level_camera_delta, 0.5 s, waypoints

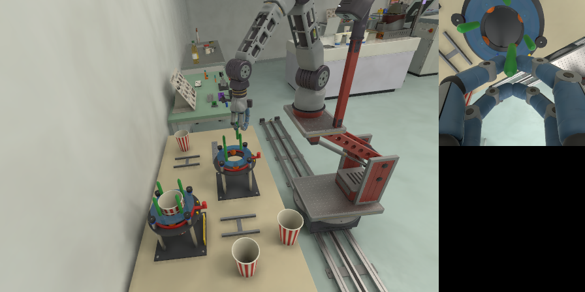R 45 488 850, -1 100 1, 44 0 90, 6, tips 19 -12 145, 18 11 145, -18 5 143, -18 -4 143. Base. Camera 830, -6 56 82, 99 11 0

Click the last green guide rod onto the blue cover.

R519562451499500499494t500523487i500468481m500473483r500527482 B500500500
